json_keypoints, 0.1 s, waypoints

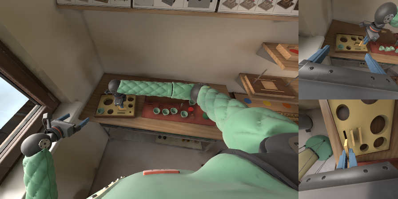R 675 68 128, 0 0 -100, 97 -25 0, 7. L 532 297 286, 78 -37 -50, -43 -90 0, 110. Base. Head -13 52. Camera 133 -15 866, 59 -14 -79, -22 -97 0
{"right": {"points": [674.6, 68.7, 247.7, 661.9, 71.8, 127.7, 688.1, 65.1, 127.7]}, "left": {"points": [438.4, 342.0, 346.4, 503.7, 238.5, 285.9, 560.0, 355.7, 285.8]}, "base": [0.0, 0.0, 0.000], "head": [-0.226, 0.909]}

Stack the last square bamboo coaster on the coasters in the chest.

{"right": {"points": [676.5, 94.1, 220.1, 664.3, 97.1, 100.1, 688.4, 90.5, 100.1]}, "left": {"points": [438.3, 340.8, 346.7, 503.8, 237.5, 286.1, 559.9, 354.8, 286.2]}, "base": [0.0, 0.1, 0.001], "head": [-0.224, 0.908]}
